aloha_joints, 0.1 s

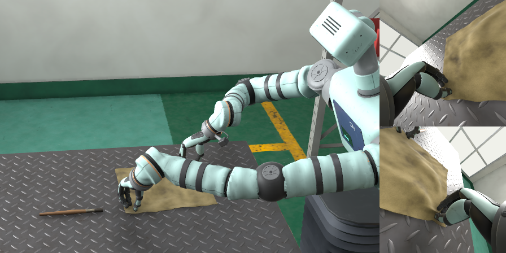R joints 61 57 -41 123 73 -121 121, 557 -202 12, 1 0 -100, 95 -31 1, 6, tips 13 31 104, 18 49 105, 3 49 105. L joints 97 17 -48 31 94 -65 -8, 751 -12 13, 0 0 -100, -63 78 0, 13, tips 12 -27 105, 17 -53 105, 4 -52 105. Torso joints 78. Camera 814 1208 913, -15 -87 -47, -99 16 3
[1.700, 0.297, -0.842, 0.547, 1.633, -1.135, -0.132, 0.16, 0.012, -0.027, 0.105, 0.017, -0.053, 0.105, 0.004, -0.052, 0.105, 1.057, 0.993, -0.711, 2.151, 1.269, -2.106, 2.112, 0.08, 0.013, 0.031, 0.104, 0.018, 0.049, 0.105, 0.003, 0.049, 0.105, 0.078]

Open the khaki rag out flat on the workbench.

[1.698, 0.316, -0.844, 0.593, 1.630, -1.153, -0.094, 0.38, 0.013, -0.015, 0.105, 0.017, -0.061, 0.105, 0.003, -0.064, 0.106, 1.092, 1.000, -0.699, 2.148, 1.328, -2.139, 2.124, 0.16, 0.013, 0.026, 0.105, 0.018, 0.052, 0.106, 0.003, 0.053, 0.106, 0.078]
